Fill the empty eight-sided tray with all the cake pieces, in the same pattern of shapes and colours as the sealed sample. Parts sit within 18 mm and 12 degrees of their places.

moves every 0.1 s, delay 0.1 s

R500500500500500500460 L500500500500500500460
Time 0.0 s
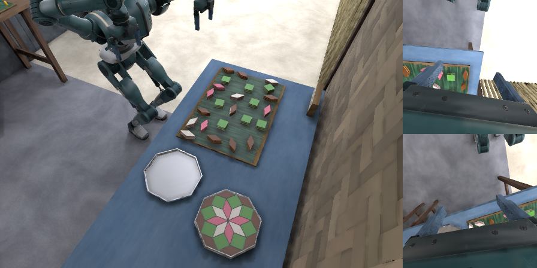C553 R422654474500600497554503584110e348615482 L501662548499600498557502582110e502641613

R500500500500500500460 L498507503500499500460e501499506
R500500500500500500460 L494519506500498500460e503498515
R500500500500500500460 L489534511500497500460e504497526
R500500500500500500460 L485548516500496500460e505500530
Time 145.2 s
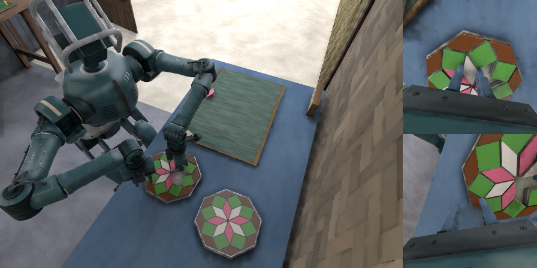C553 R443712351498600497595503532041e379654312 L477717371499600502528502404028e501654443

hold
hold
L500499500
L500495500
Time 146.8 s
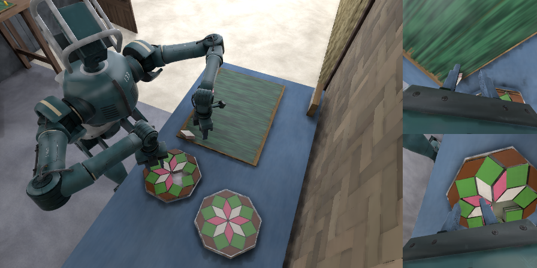C553 R453712368498600497595503532041e397651317 L502712410499600502525502403041e511653484

R507500511 L517500526
R504500506 L508500513
L503500505
hold
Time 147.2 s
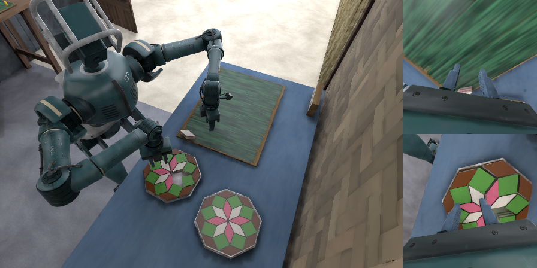C553 R455712372498600497595503532041e402651320 L508712419499600502524502403041e509654496

hold
B500501501
B500502509
B500504523
B500506540
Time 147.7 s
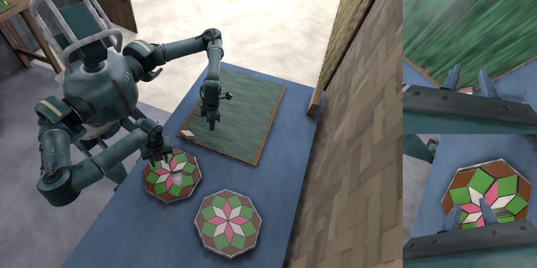C553 R456712373498600498594503533041e404651320 L508712421499600502525503403041e509654497

B499509554
B499511564
B499512570
B499511571
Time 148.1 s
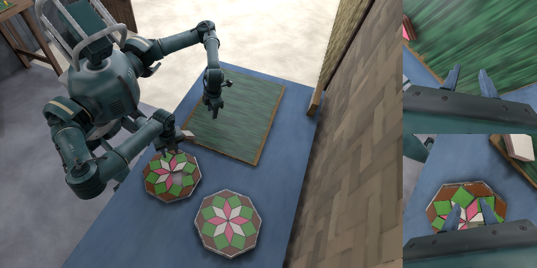C553 R467712386498600497589503546041e423651326 L512712441499600502539503408041e502654517

B499511568
B499510561
B500508550
B500505535
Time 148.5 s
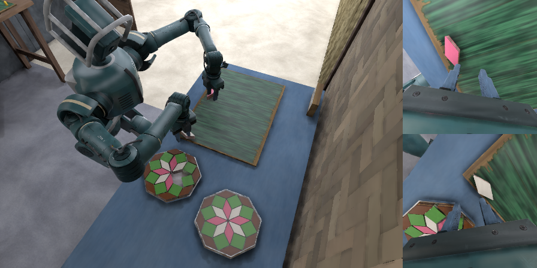C553 R479712406499600497578503563041e447651339 L512712469498600502556502417041e487654541

L500499499 B500503518
R500500499501500500500
hold
hold
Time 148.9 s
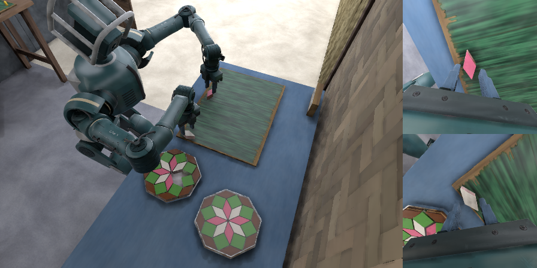C553 R482712413499600497573503568041e455651344 L510712478498600501562502422041e481654549

hold
R500501500 L500501500
R500506501 L499506501
R500512502500499500500 L498511503
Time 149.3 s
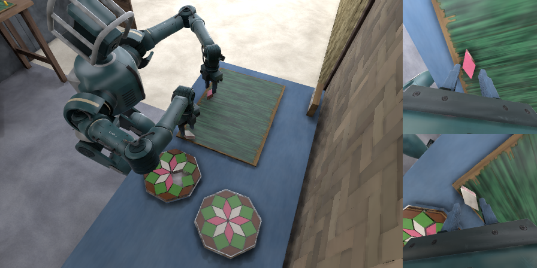C553 R482712413499600497574503568041e454651344 L511712478498600502562502421041e481654548

R499514502 L499514503
R499512501 L500512501
R500507500 L500507499
R500503500 L499503499
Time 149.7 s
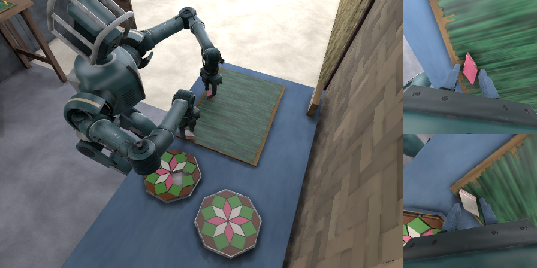C553 R482718414499600497573503568041e455653344 L510717479498600502562503421041e481656549

hold
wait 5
R500499499
hold
hold
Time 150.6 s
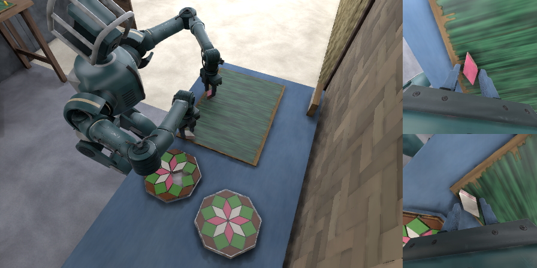C553 R482718414499600497573503568041e455654344 L510717478498600502562503421041e481657549

hold
R500501500500500500483 L500500500500500500483
hold
R500500500
hold
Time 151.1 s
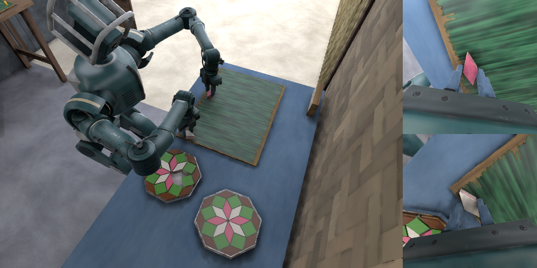C553 R482718413499600497573503568029e455654344 L510717478498600502562503421028e481657549

hold
hold
R500497500500500500494 L500496500500500500494
R500490500 L500490500
R500484500 L501484500
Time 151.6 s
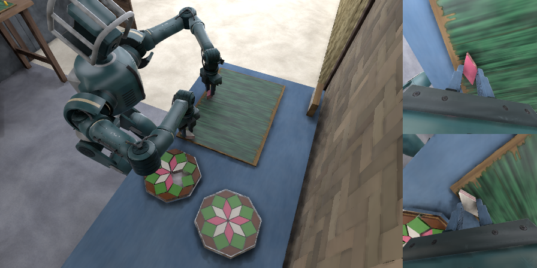C553 R482717413499600497573503568028e455654344 L510716478498600502562503421028e481657549

R500481500 L501481500
R505483501 L503483496500503499500
R511488504500501500500 L507488488500509500500
R520493508 L515493478500515500500
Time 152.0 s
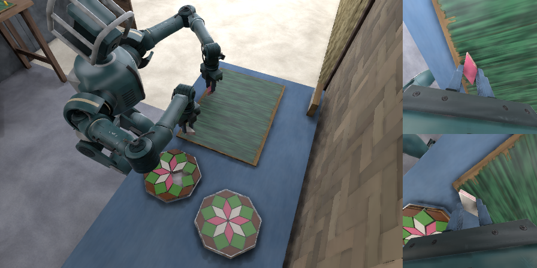C553 R483710414499600497573502568028e455651344 L511709477499600502559502420028e481654549

R529497511500501500500 L522497468500519500500
R534500513 L525500462500521500500
R536501514500501499500 L526500461500522499500
R533500513500501499500 L523500465499521499500
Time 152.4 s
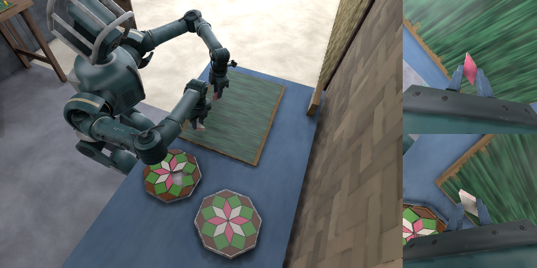C553 R495709419498600497574503567028e460651351 L520708463498600503535503406028e488653536

R525500510e510498519 L518500473499518499500
R516500506 L511501483500513499500
L505500492
hold
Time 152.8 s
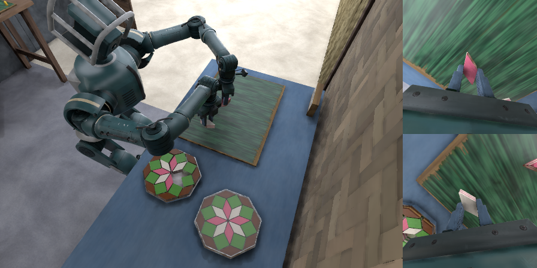C553 R504709422499600497575503567028e464651359 L526708453500600503513503401028e493654523

hold
hold
B500498496
B500493485
B499487468
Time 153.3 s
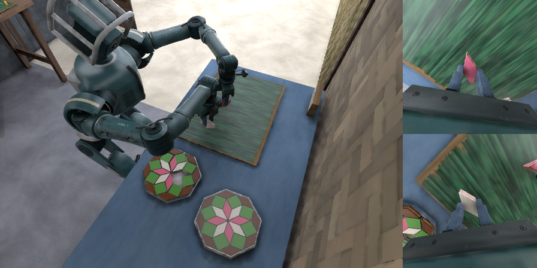C553 R504709422499600497575502566028e464651359 L526708453500600502512502401028e493654522

B499480452
B498475440
B498471433
B497470429
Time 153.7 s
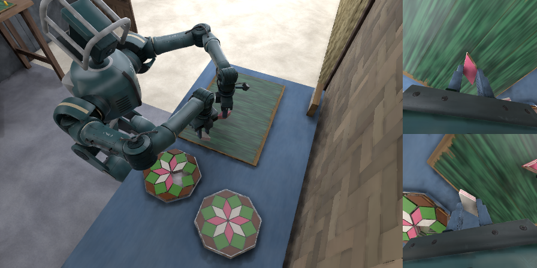C553 R498709401499600497582502556028e450651344 L523708429500600502500502400028e499654502

B497470430
B498473435
B499477445
B499483458
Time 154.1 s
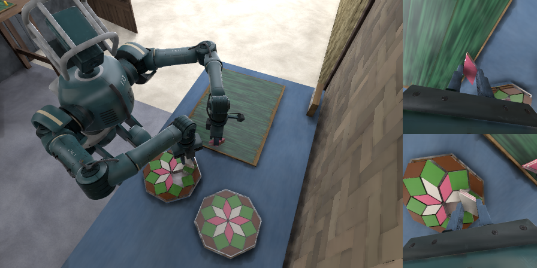C553 R482709370499600498592502539028e423651323 L512708392501600503480503402028e503654468

B499489474
hold
hold
hold
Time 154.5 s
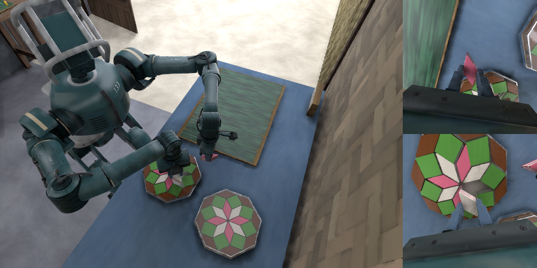C553 R473709357498600498595502531028e410651316 L505708377501600503471503404028e503654454

hold
hold
R500506500 L500500500
R499512499
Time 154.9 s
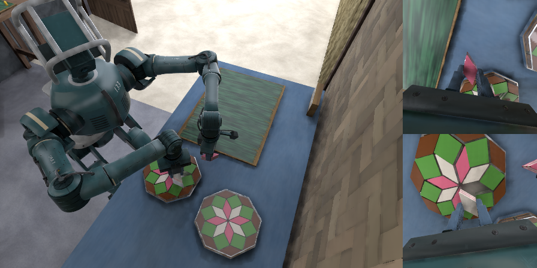C553 R473709358498600498595502531028e411651316 L506708378501600502472502404028e503654455

R499515499
R499514499
R501512500
R502510500
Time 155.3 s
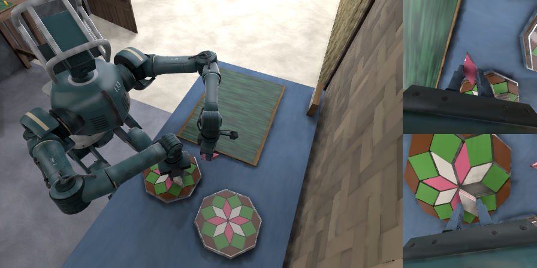C553 R473714358498600498595502531028e411653316 L506708378501600502472502404028e503654455

R502507499
R501505499
hold
R500501500
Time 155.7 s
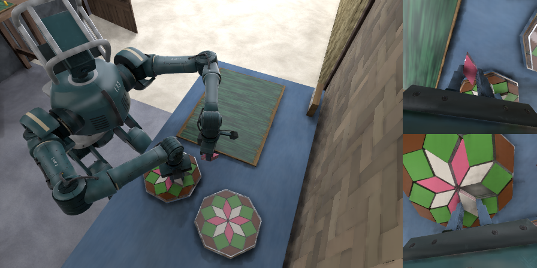C553 R474717357498600498595502531028e412655316 L506708378501600502472502404028e503654455

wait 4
R500500501
hold
hold
hold
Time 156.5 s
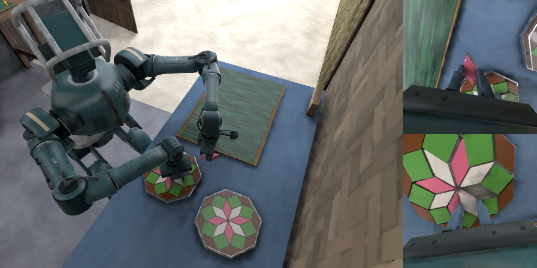C553 R474718358498600498595502531028e412655316 L506708378501600502472502404028e503654455

R501500500500500500515
R501500500500500500508
R500500500
hold
R500497500
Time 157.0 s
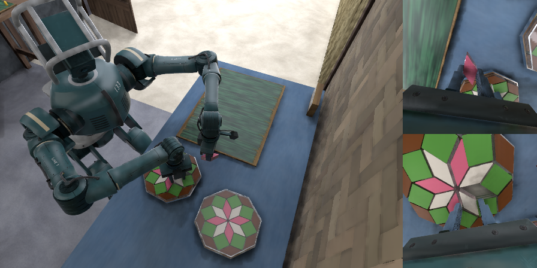C553 R474718358498600498595502531036e412655316 L506708378501600502472502404028e503654455

R500493500
R496489497 L495500498500501500500
R488488491 L486500493500504500500
R477490483 L474500486500506500500
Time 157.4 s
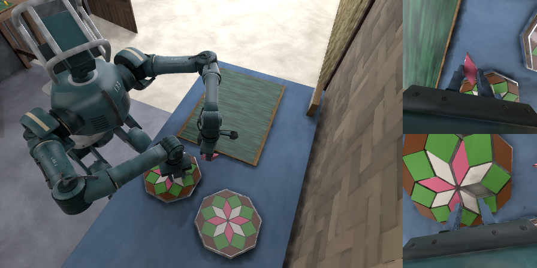C553 R473715357498600498595502531036e411654316 L505708377501600502471502404028e503654454

R468493475 L464501481500508500500
R462496471 L457503478500509500500
R460499470 L455505478500509501500
R464500473e459499482 L461506481500508501500
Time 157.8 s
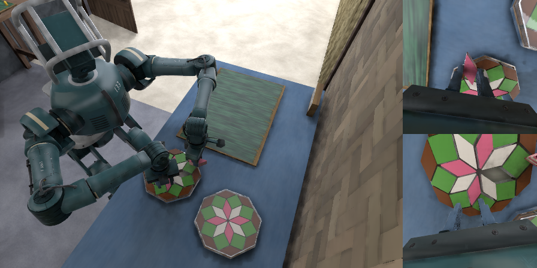C553 R461712348499600498595502531036e398653307 L491709370502600502461503408028e501654446

R472501479 L470506485500507500500
R482500487 L481504490500505500500
hold
L498500499
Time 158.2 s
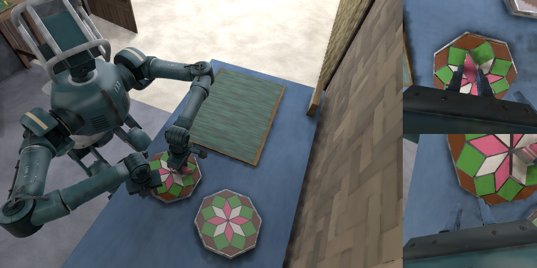C553 R449712339499600498595502531036e384653301 L478711363501600502452503412028e498654437

hold
hold
L499501500
L498502500
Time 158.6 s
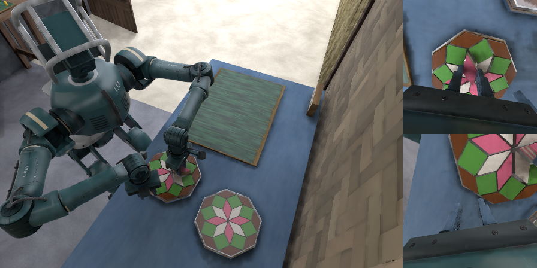C553 R449712339498600498595502531036e384653301 L477711363501600502452502412028e498654437

L499506500
L500510500
L500511500
L499510500
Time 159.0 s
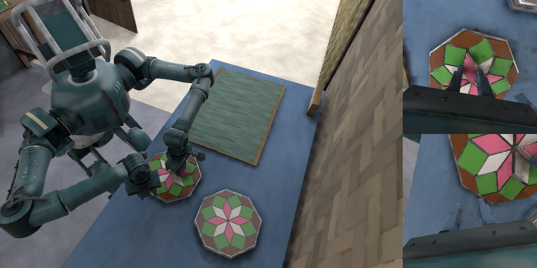C553 R449712339498600498595502531036e384653301 L477714363501600502452503412028e498656437

L499507500
L500505500
hold
L500501500
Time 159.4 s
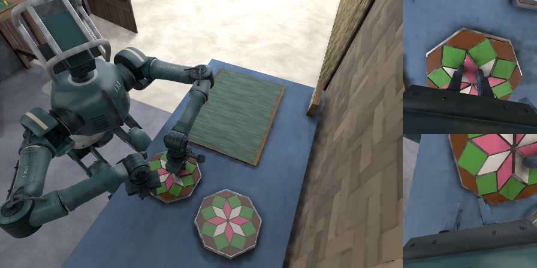C553 R449712339498600498595502531036e384653301 L476717363501600502452503412028e498657437

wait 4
L501500500
hold
hold
hold
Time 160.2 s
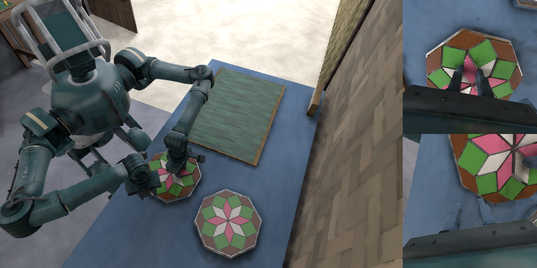C553 R449712339498600498595502531036e384653301 L477717363501600502452502412028e498657437

R499500500500500500519 L500500500500500500514
hold
R500500500
hold
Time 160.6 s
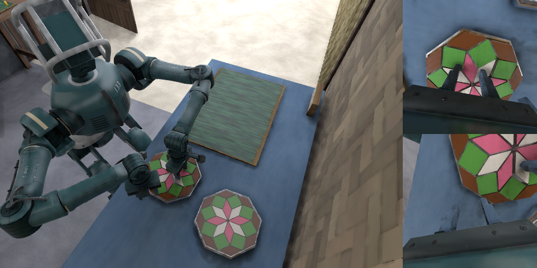C553 R449712339498600498595502531052e384653301 L477717363501600502452502412042e498657437

hold
hold
R500495500 L500495500
R500486500 L499486500
R498477501 L499476507
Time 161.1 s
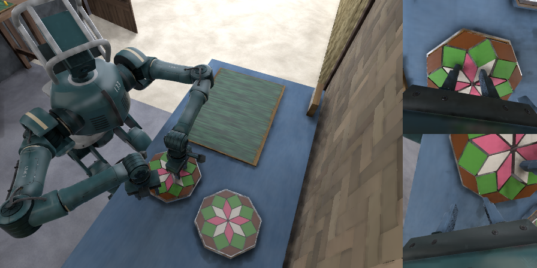C553 R449711338498600498595502531055e384653301 L477716363501600502452502412042e498657437

R495472503 L500470518
R490472506 L500467533
R485474509 L499466547
R482477511500500501500 L498468555
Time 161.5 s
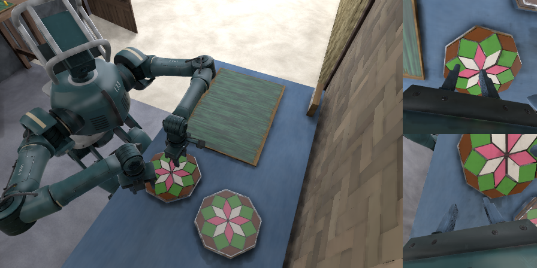C553 R446700340498600498595502531055e382649301 L476703373501600502452502412042e500651444

R482479511 L499470557
R484484510 L499475551e502489548
R487488508e493491501 L499482540e499492538
R492493504 L499489525
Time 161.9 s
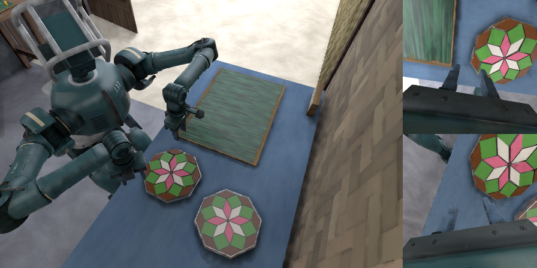C553 R439692345498600498595503531055e378645302 L476692395501600501452502412042e502646465

L500495512
R500500500
R500500500
hold
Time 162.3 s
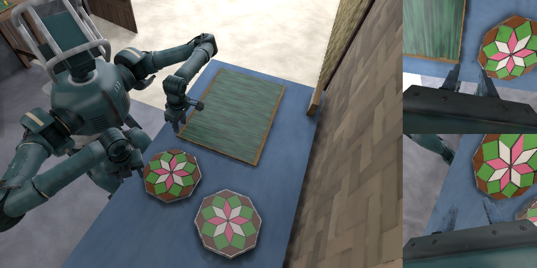C553 R437690345498600498595503531055e377643302 L476690399501600502452502412042e502645471

hold
hold
hold
hold
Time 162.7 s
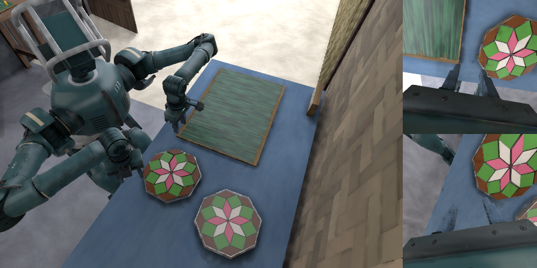C553 R437690345498600498595503531055e377643302 L476690399501600502452502412042e502645471

hold
hold
hold
hold
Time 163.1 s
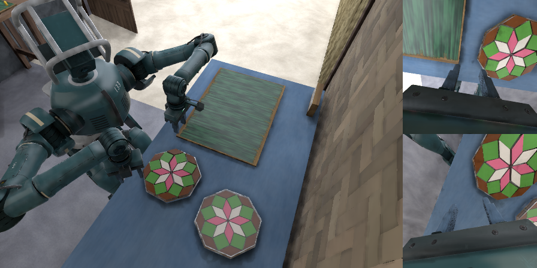C553 R437690345498600498595503531055e377643302 L476690399501600502452502412042e502645471

done
